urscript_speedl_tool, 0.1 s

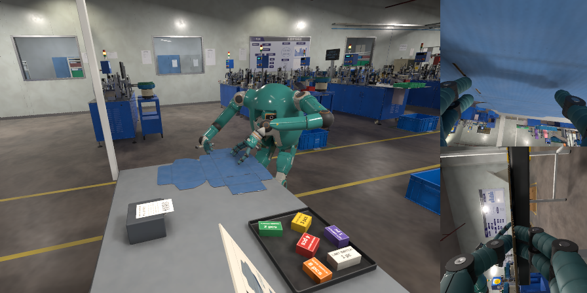R -70 504 1364, 28 0 -96, 0 100 0, 0, tips 0 -7 145, 12 7 146, -12 7 147. L 75 476 1178, -70 71 -12, 23 7 -97, 100, tips 0 59 145, 12 -58 147, -12 -57 147. Base. Camera 1304, -1 33 94, 100 3 0

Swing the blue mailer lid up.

speedl(in_tool([-0.034, -0.002, -0.038, 0.00, 0.00, 0.00]), a=5) # right
rq_move(255) # right
set_thumb([0.000, 0.000, 0.000]) # right
set_index([0.000, 0.000, 0.000]) # right
set_middle([0.000, 0.000, 0.000]) # right
speedl(in_tool([0.000, 0.000, 0.000, 0.00, 0.00, 0.00]), a=5) # left
rq_move(52) # left
set_thumb([0.000, 0.000, 0.000]) # left
set_index([0.000, 0.000, 0.000]) # left
set_middle([0.000, 0.000, 0.000]) # left
set_base([0.000, 0.000, 0.00])
